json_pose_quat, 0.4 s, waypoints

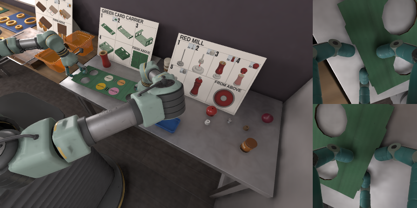R 555 -228 7, 10 22 -97, -16 -96 -24, 39, tips 0 -28 132, 25 10 132, -24 15 133. L 548 230 7, 11 -22 -97, 19 -95 24, 40, tips 0 28 132, 25 -10 132, -24 -15 133. Base. Camera 91 -525 682, 53 26 -81, 43 -90 0
{"right": {"position": [0.555, -0.228, 0.007], "rotation": [0.116, -0.989, 0.087, -0.041], "gripper": 0.039, "thumb": [0.000, -0.028, 0.132], "index": [0.025, 0.010, 0.132], "middle": [-0.024, 0.015, 0.133]}, "left": {"position": [0.548, 0.230, 0.007], "rotation": [0.116, 0.987, 0.101, 0.042], "gripper": 0.040, "thumb": [0.000, 0.028, 0.132], "index": [0.025, -0.010, 0.132], "middle": [-0.024, -0.015, 0.133]}, "base": [0.000, 0.000, 0.000]}

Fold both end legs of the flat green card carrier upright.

{"right": {"position": [0.551, -0.216, 0.005], "rotation": [0.125, -0.992, 0.000, -0.001], "gripper": 0.040, "thumb": [0.000, -0.028, 0.133], "index": [0.024, 0.013, 0.132], "middle": [-0.024, 0.013, 0.132]}, "left": {"position": [0.545, 0.219, 0.005], "rotation": [0.124, 0.992, 0.014, 0.002], "thumb": [0.000, 0.028, 0.133], "index": [0.024, -0.014, 0.133], "middle": [-0.024, -0.013, 0.133]}}
